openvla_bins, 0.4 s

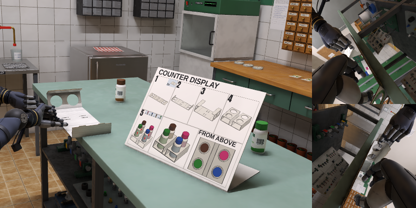R -358 69 1385, 82 15 56, -51 -24 82, 20, tips 16 22 124, 16 72 125, 6 43 74, -10 40 66, -21 39 59. L -485 12 1547, 85 4 52, -47 -37 80, 20, tips 15 -23 124, 15 -71 126, 6 -43 74, -10 -40 66, -22 -39 59. Base. Camera 510, 6 -96 -29

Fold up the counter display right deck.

126 141 107 193 127 151 53 128 128 128 128 128 128 128 128 128 128 128 128 128 128 128 190 134 123 95 114 159 51 128 128 128 128 128 128 128 128 128 128 128 128 128 128 128 128 128 128
